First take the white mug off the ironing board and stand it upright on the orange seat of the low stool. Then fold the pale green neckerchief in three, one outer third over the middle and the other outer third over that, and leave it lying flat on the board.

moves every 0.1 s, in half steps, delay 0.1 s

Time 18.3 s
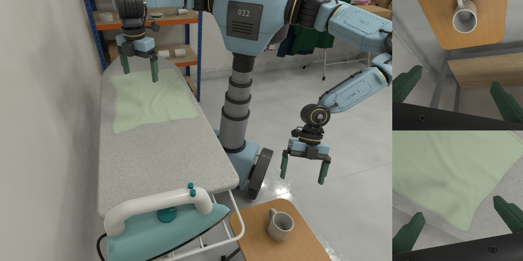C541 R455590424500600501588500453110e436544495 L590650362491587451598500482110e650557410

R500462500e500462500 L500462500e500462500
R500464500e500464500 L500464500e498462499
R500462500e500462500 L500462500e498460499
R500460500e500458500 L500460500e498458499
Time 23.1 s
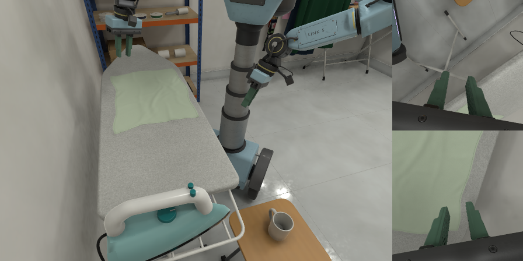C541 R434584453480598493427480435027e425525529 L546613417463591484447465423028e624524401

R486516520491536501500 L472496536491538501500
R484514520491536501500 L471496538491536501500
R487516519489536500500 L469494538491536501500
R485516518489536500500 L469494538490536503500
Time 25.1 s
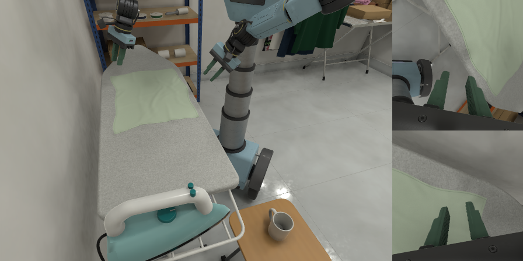C541 R418601475465593488427481566027e427527552 L514607458444583510431447550028e582519405

R500500500
hold
R499502504500502500500 L497500503499502502500
R492508510496514500500 L487498517494514504500
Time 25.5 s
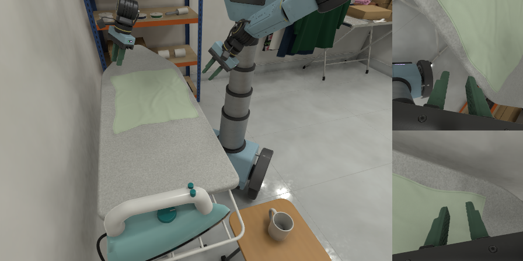C541 R418601475465593488429482568027e427527552 L513607459444582511433447552028e581518405

R486514520489528500500 L476496530486526508500e460488515
R481516527485534499500 L472496536483532511500e454490519
R481518529484534498500 L471496538483534511500
R479516526483534500500 L471496538485532512500
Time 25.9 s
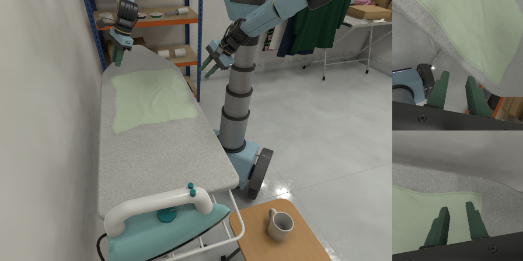C541 R415603479463592488442487580027e428527555 L509606464442580514446449567028e574517408

R479518528485534501500 L471496538484532513500
R481516527487530500500 L471496538484532513500
R485512522490524498500 L471496538482532513500
R491506514494514500500 L471498538482532513500
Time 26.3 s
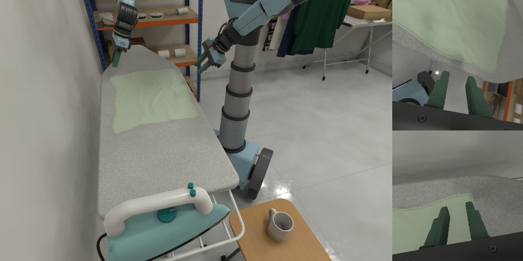C541 R411607485460591487464497593027e429526560 L503605473439577519469454583028e566516413

L470502540484530513500
L469502542484530515500
L467502543482530515500e475520521
L466506545482530515500e480538520
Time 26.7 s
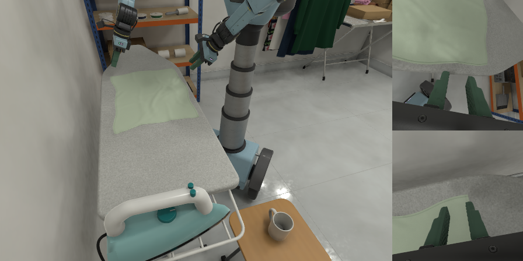C541 R410608487459591487470500595027e429526561 L496606481437573524495464593028e557516419

L466508545481528516500e483538517
L464508546481528516500e481542523
L463510548481528516500e483544523
L463514548483528517500e484548526
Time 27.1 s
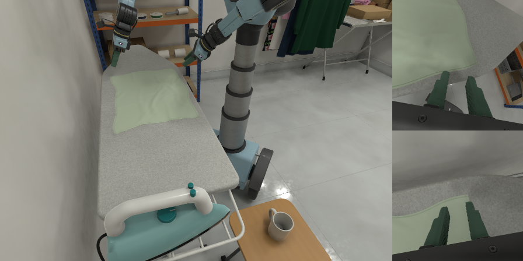C541 R410608487459591487470500595027e429526561 L488607491434570529519479596028e553524424

L463514548482528519500e486546527
L467512543483524517500e485540529
L472510536484520513500e489532524
L483506522491512507500
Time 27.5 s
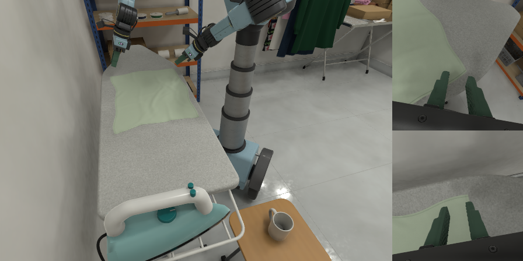C541 R410608487459591487469500595027e429526561 L480610502432565534541495591028e549534430

hold
hold
hold
hold
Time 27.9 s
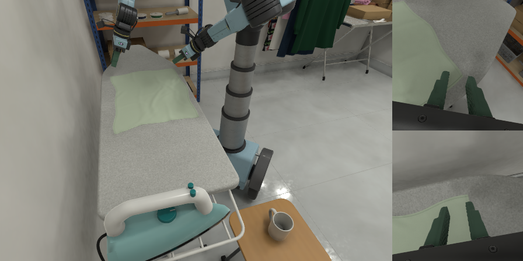C541 R410608487459591487469500595027e429526561 L478611505432564535546501589028e548536432

Le514522492
L499500497e529546485
Le535556485
Le536556490
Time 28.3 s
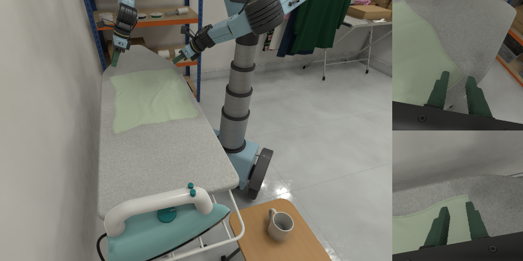C541 R410608487459591487469500595027e429526561 L478611505432564535546500589028e551541431

L501500498e536558496
Le538562501
Le538562506
R496510499 L493508502e527554514
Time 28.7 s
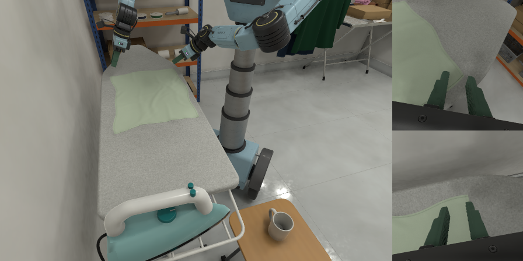C541 R410608487460591487469500595027e429526561 L478611505432564535546500589028e559553430

R487530500 L480522508e504534525
R480544501 L470530512e486520531
R478550501 L467534515e480514535
R483544500 L474534514e484512530
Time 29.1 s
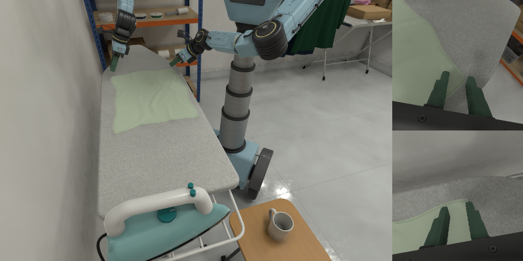C541 R408613487460591487470500595027e429528559 L474615506432564535546500589028e561561434

R490532498 L487526506e492510521
R496524499 L495522502e500510513
R500520500 L497520501e500510511
R500516500 L499516502e501508509
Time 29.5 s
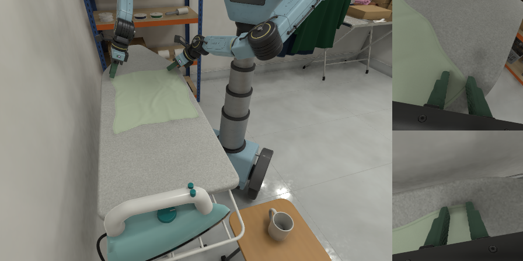C541 R405621487460591487470500595027e428531556 L471621508432564535546500589028e559564439

L500508500e500504504
L500506500499500497497e499502502
L500506500499500497509e499502502
R500502500 Le499500502
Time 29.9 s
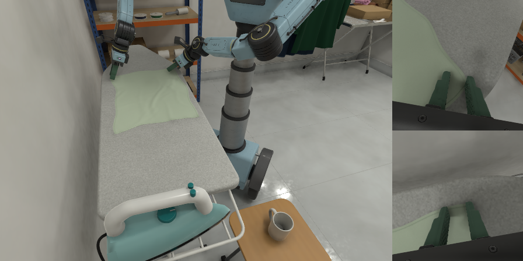C541 R405623487459590487470500595027e428532556 L470623508432564535546500589025e559565440

hold
hold
R499504497500500500493 L498508495501498498493
R500504496500500500490 L496508494501498498490
R502504494501500498490 L495508492498500499490
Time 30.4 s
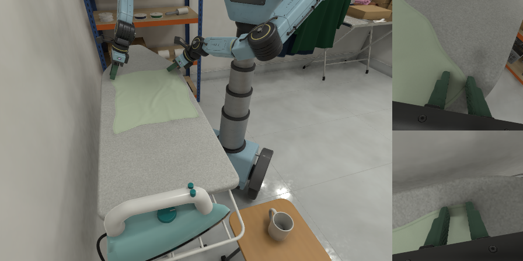C541 R405623487459590487470500595025e428532555 L470623508432564535546500589026e559565440

R500504494499500497491 L495508492498500499492
R501504492498500499493 L493508491499500497492
R500504494500500500495 L495508492
L496510492499498497495
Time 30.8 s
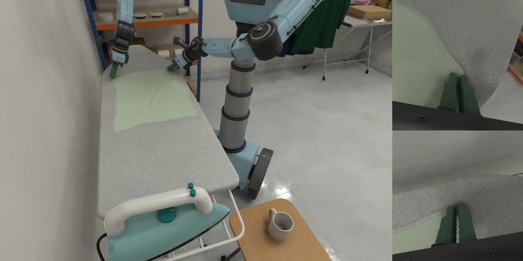C541 R405623486460591487470500595006e428532555 L469623507432564536546500589006e559564440

R500504496 L496508492
hold
L496508492
R501500496 L496506492
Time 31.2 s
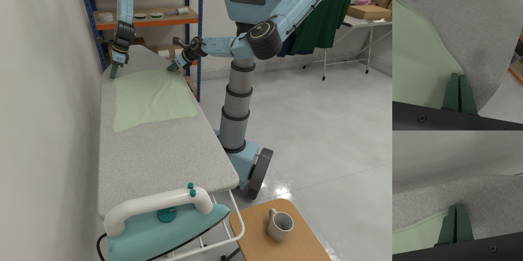C541 R406623485460591488470500595001e428532554 L469623507432564536546500589001e558564440

R501496496 L497500490
R501482492 L500486487
R502468488 L506472485
R506462485 L507462486
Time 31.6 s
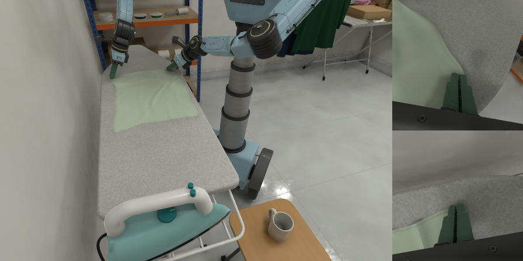C541 R406622484460591487470500595001e428532554 L469621505432565535546500589001e558562439

R505464487 L505464487
R501478492 L501478492
hold
L502500501
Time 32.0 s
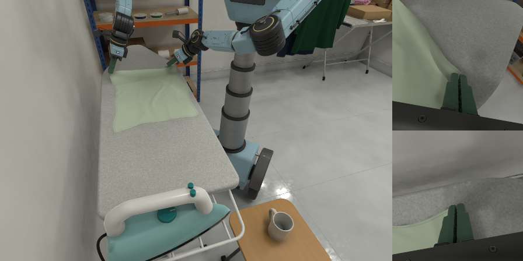C541 R407615482460591487470500595001e428530555 L470615503432565535545500589001e558558434

hold
hold
hold
hold
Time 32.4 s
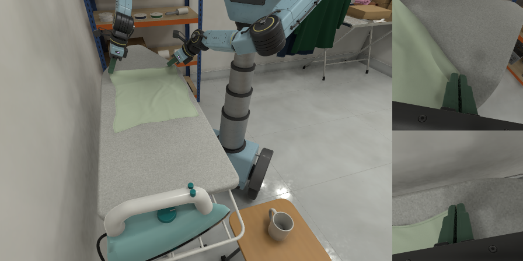C541 R407615482460591487470500595001e428530555 L470615503432565535545500589001e558558434

hold
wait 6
R506482485504500501500 L504482484505494498500
R512464468507500503500 L510464467508486495500
R517456455511500504500 L514458452512478492500
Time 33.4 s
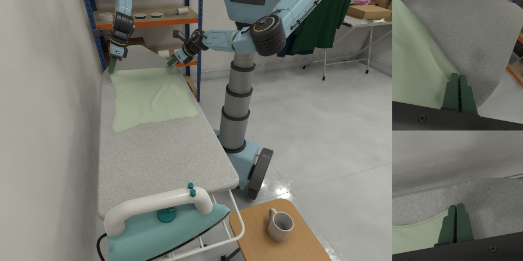C541 R407613481459591488470499595001e428530554 L470613502432565534544498590001e559557433

R516456451515500506500e492504441 L515458448513472488500
R516464452515500506500 L514466450516470487500
R515472454515500506500 L514474452515470488500
R517486455516500504500 L515486454515470488500
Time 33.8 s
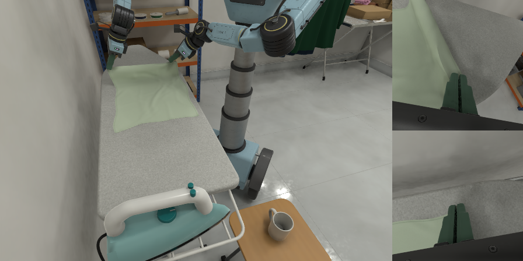C541 R410604470456590497470489595001e426531543 L473604491431567528525486596001e565555426

R515496454515500506500 L515498454516470487500
R515512454517500506500 L515514454516468487500
R515526454517500506500 L516530452516468487500e532530499
R516542451515500506500 L517544449515470488500e536534501
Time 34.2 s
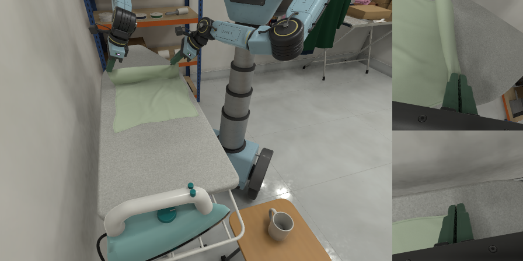C541 R414604461453588508470476592001e427535527 L477604481432571519501474597001e570558423

R517550449513500505500 L518552447514472490500e536530501
R518546451511500504500 L517548449512478492500e533522497
R517536455507500505500 L516536452507486492500e528512493
R517528455503500503500 L517530455504490495500e527504491
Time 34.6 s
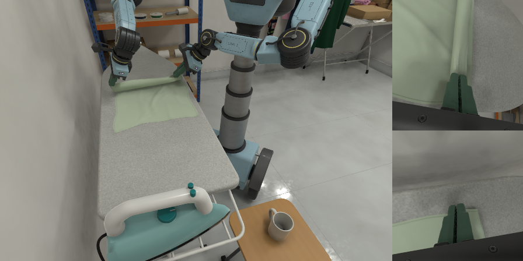C541 R417612451451586516471466590001e433542510 L480612471434574514481466592001e578564423

R517524453502500501500 L517524455503492497500e526498486
R516520452502500501500 L515522454e525496486
R513518458 L514518456501496498500
R509510476 L510510474
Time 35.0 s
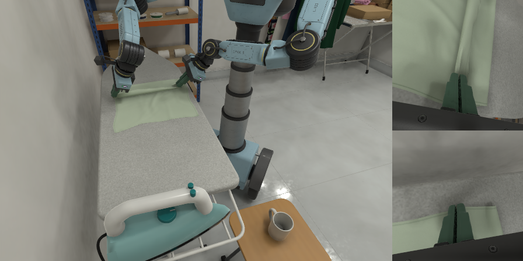C541 R421619440450584519472463589001e440546498 L483619460436576512473463589001e584564420

hold
hold
hold
hold
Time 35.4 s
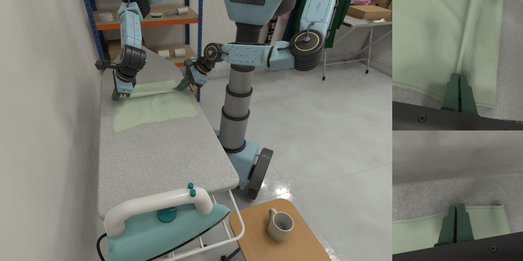C541 R422620437449584519472463589001e443547495 L485620457436576511471463588001e586564419

R500500500500500500520 L500500500502500501521
hold
L500500500500500500500
hold
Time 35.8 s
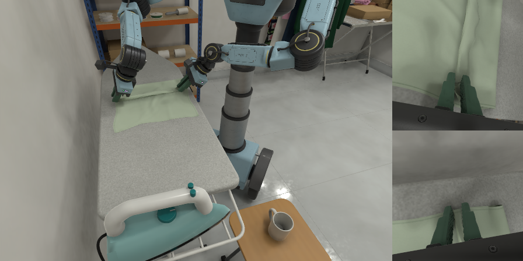C541 R422620437449584519472463589021e443547495 L485620457436576512472462588017e586564419

hold
R498500499493500497500 L500502500493500497500
R498502499483500494505 L499502502481500493504
R499504502474500490500 L499502504472500490500
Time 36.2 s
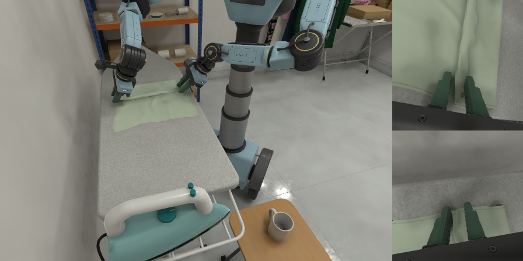C541 R422620436449584518472464589021e442547496 L485620456436576511471463589022e585564419

R499504502468500488505 L499502502466500489503
R499504502466498489500 L499504502464500489500
R500502500466498489503 L499504502464500489500
R501504498466500487500 L503502499468500488500
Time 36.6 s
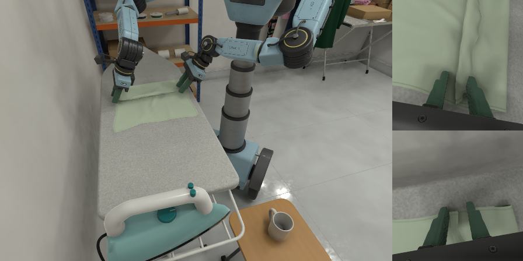C541 R422621437456590500470485594029e436546508 L484621457442581493470486594029e577563422

R502502494468500488500 L507500494472500490500
R507502481477500493500 L516500480479500492500
R512500462 L529502468491500497503
R516498451 L534498459
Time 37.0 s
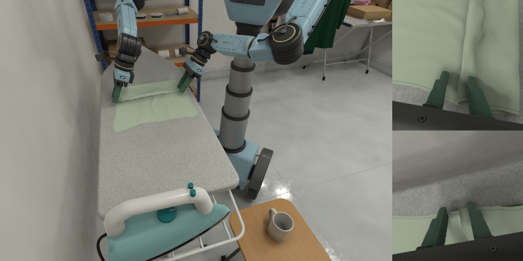C541 R422621435463590477470512595032e433547517 L486621455448581473470512595029e572561424

R517494449 L534490459500500500496
R517476453 L532470461502502501500
R516450457499498502495 L529448457504504501500
R527438446501490509500e510474457 L529442440506512500500
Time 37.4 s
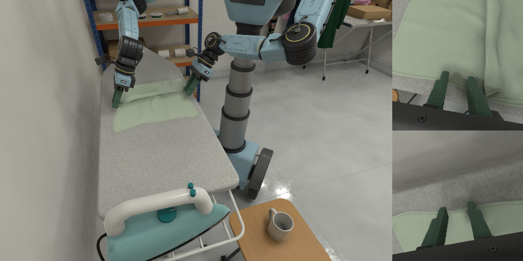C541 R426619424463590477470512595032e436548508 L493618446448581473471512595029e580557417

R541444430503480516500e520476439 L531452422509520499500
R549462416503474520500 L534470410511526500500
R552484413505474521500 L537488407512526502500
R545500425504480518500 L531502418509522503500
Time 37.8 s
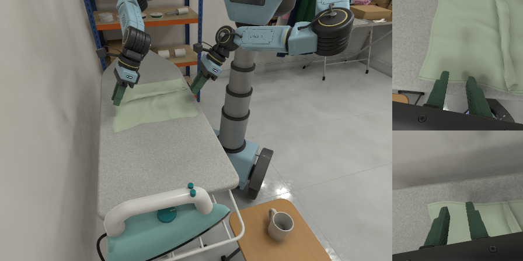C541 R434608410457586472457507590027e441544496 L500608431446583486483506598029e594545406

R537506441501486513500 L524508434507514503500
R521508465501492509500 L515508461504508501500
L506504483
R501500498
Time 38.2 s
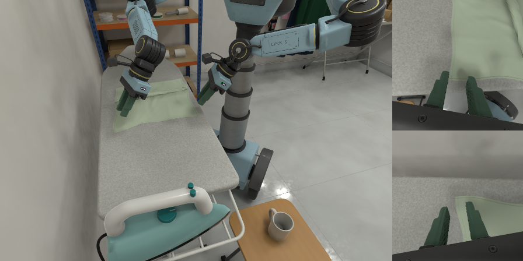C541 R441609396452582470446500584027e451545483 L505609416443582497495500600029e605538402

hold
R500500500498500499495 L499500502500500500494
R497502520501502496500 L492502522501498498500
R494504549505504491494 L479502550501494496490
